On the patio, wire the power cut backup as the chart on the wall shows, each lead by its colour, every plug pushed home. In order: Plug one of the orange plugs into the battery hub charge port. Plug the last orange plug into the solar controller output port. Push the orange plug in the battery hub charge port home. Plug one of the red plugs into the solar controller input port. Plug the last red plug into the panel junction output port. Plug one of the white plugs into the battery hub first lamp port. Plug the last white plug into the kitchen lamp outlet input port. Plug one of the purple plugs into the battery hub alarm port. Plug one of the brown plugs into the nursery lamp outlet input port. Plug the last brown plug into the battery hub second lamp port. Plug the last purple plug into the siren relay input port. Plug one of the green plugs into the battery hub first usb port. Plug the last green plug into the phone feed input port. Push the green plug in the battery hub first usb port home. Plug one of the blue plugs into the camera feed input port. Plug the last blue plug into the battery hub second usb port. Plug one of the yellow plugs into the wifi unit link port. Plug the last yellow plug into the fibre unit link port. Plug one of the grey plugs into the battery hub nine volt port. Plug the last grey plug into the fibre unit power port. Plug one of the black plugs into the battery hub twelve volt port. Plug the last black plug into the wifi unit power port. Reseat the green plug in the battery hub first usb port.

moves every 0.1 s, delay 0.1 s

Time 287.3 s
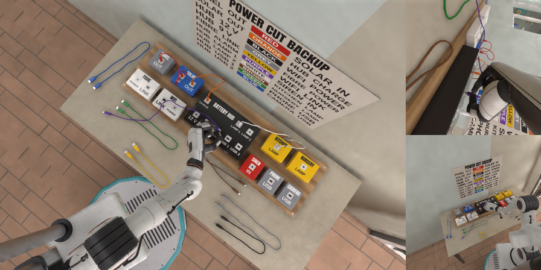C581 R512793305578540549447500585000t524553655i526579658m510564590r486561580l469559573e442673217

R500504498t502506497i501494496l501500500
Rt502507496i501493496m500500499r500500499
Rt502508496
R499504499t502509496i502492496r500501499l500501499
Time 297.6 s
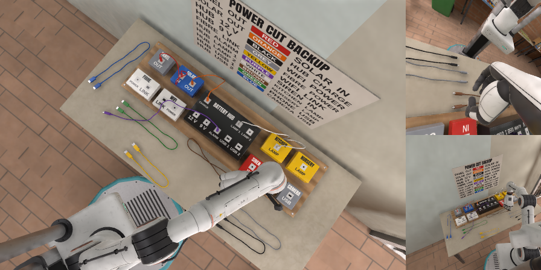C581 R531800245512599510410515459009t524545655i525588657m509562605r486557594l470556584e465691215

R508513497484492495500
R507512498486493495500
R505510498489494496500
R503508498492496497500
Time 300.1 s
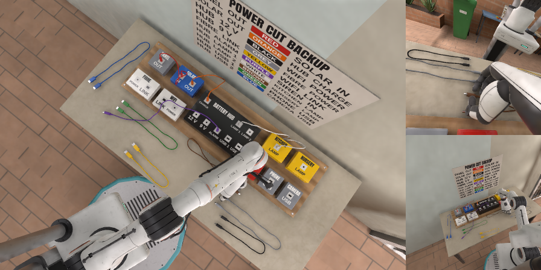C581 R531818241521596484419508442006t525547655i525586657m509562605r486557594l470555584e467702227

hold
R499502499
hold
R499503500
hold
R500500499
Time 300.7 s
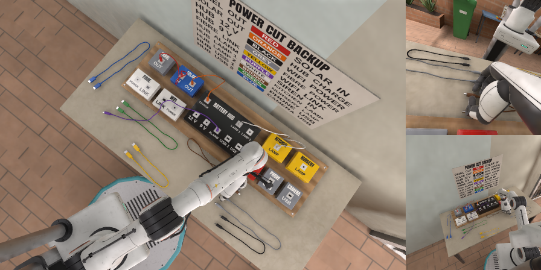C581 R531818241521596483419508442005t525547655i525585657m509562605r486557594l470555584e467702227

R500500499
hold
hold
hold
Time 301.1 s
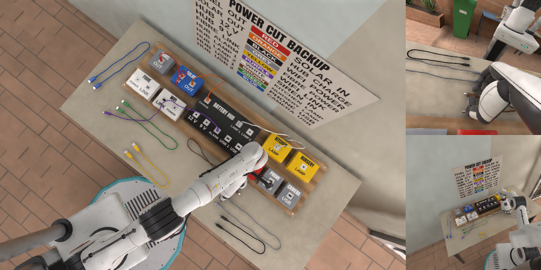C581 R531818240521596484419508442006t525547655i525586657m509562605r486557594l470555584e467702227

hold
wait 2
R499502500
R499503500
hold
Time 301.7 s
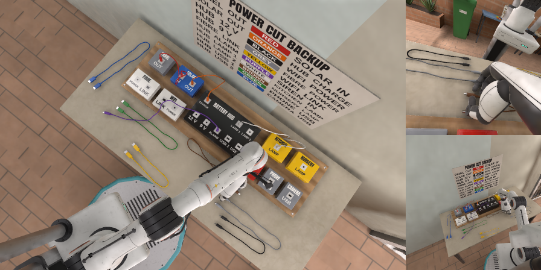C581 R531818241521596484419508442006t525547655i525586657m509562605r486557594l470555584e467702227

R500503499
R500503499
R500503499
hold
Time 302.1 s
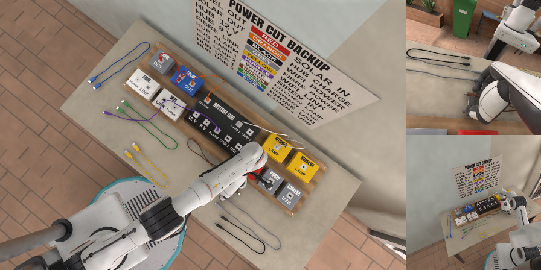C581 R531819240521596484419508442006t525547655i525586657m509562605r486557594l470555584e467703227

R499503500
hold
hold
hold
Rt499504500i500498500
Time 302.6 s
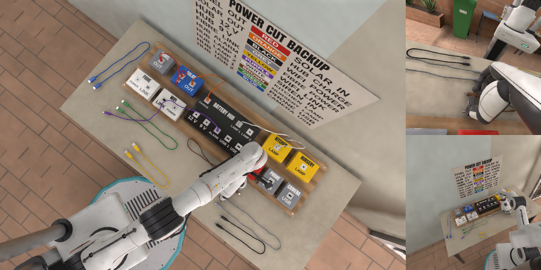C581 R531819240521596484419508442006t525547655i525586656m509562605r486557594l470555584e467703227

Rt499506500i500495500
Rt500505500
Rt500504500i500495501
Rt500503500i501495500
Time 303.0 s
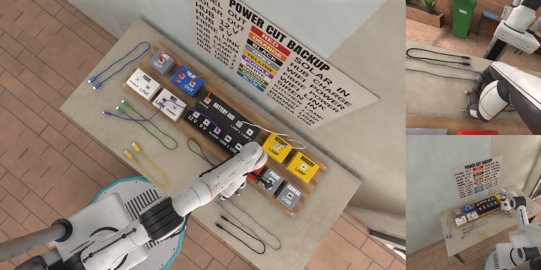C581 R531819241521596484419508442000t524552655i526582657m509562605r486557594l470555584e467703227

R500502499t500500499i500499499r499500499
Rt500502498i500498498m500500497r499500497l500500498
Ri500498498m500499495r500500496l501500496
Rt501504499i501496499r500500496
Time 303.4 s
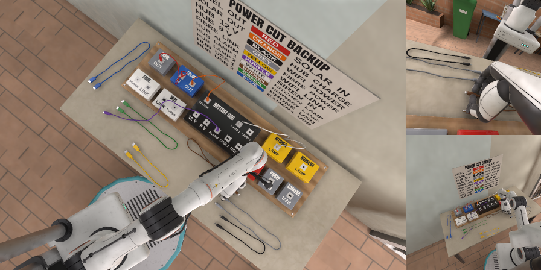C581 R531819240521596484419508442000t524552655i526580656m509562605r486557593l470556584e467703227

Rm500500495r500501496l501501497
Rr500501497l500501497
Rt500503498m500501497r500501497
hold
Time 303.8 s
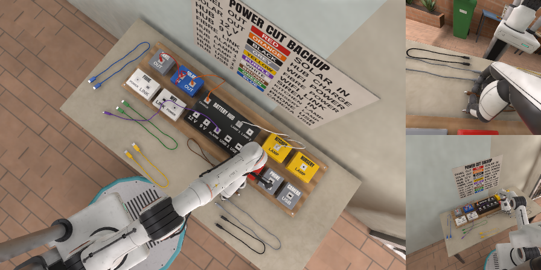C581 R531819241521596484419508442000t525553655i526580657m509562598r486557588l470557579e467703227

R499503500
Rm500500499r500501499l500501499
R500502500
hold
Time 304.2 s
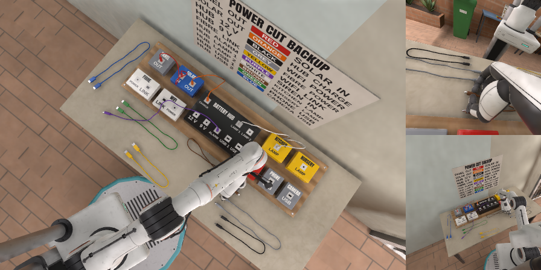C581 R531819241521596484419508442000t525552654i526579656m509562597r486558586l470557578e467703227

hold
hold
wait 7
R499500500
R499498500t501503499l501499501
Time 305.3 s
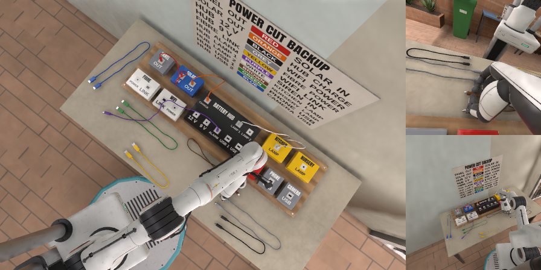C581 R531819241521596484419508442000t525553654i526580656m509562596r486558586l469558577e467703227

R499495499t501504499
R500493499i500497498m500500499r499501499l501500499
R500491500m500501497r499501497l500501498
R500490500l500501497
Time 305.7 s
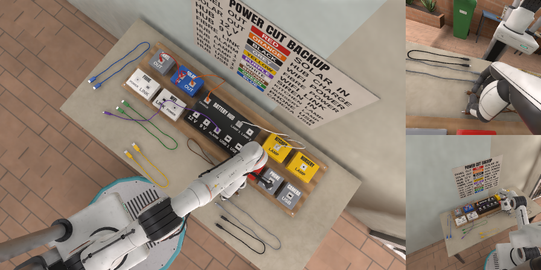C581 R531816241521596484419508442000t525553654i526579656m509562596r486559585l470557577e467701227

R500488500m500501497r500501498
R499488499r500501498
R499488499
R500488499
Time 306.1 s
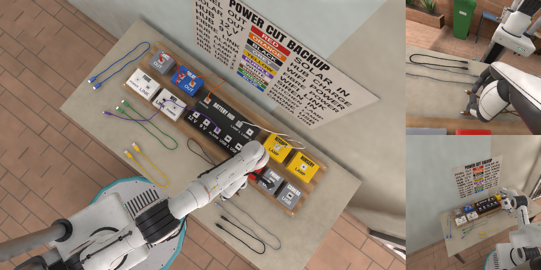C581 R531811241521596484419508442000t525553654i526579656m509564592r486560582l469558575e465699226

R500489500
R500491499
hold
R500499499
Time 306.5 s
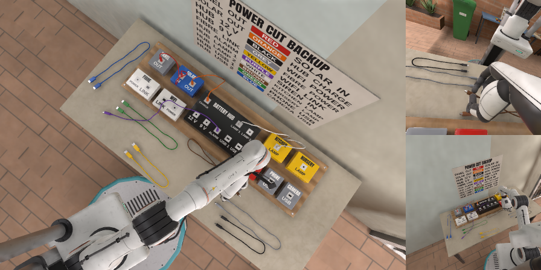C581 R531806240521596484419508442000t525553654i526579656m509564592r486560582l469558574e464696225

hold
hold
R499498500501501500500
R499493500503502500500
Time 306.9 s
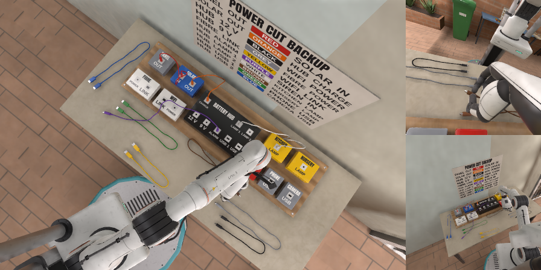C581 R531806241521596484419508442000t525553654i526579656m509564592r486560582l469558574e464696225

R499486500507504499500
R498480501510506499500
R498474501513507498500i501496498m500500499l500501499
R498473500514507498500t500504498i501495498r500501499
